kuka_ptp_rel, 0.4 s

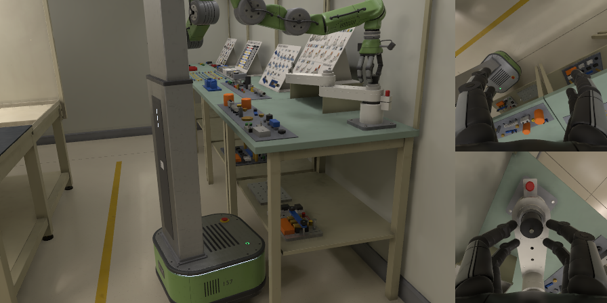R joints 15 22 41 39 134 127 -83, 598 -333 966, 0 -1 -100, -92 -39 0, 47, tips 19 -30 147, 18 33 147, -18 29 147, -18 -29 147. L joints 100 -28 68 76 112 157 -121, 22 538 989, 0 0 -100, 68 73 0, 126, tips 18 74 147, 18 -74 147, -18 -74 147, -18 74 147. Torso joints 807. Base. Camera -547 -1557 1196, 38 88 -30, 91 -41 -4

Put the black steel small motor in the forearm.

R: PTP_REL {A1 0.04, A2 -0.08, A3 2.02, A4 -0.48, A5 -1.54, A6 2.41, A7 -1.58}
R: GRIP(43.6)
R: SET_index({index_x 0.0, index_y -0.9, index_z -0.2})
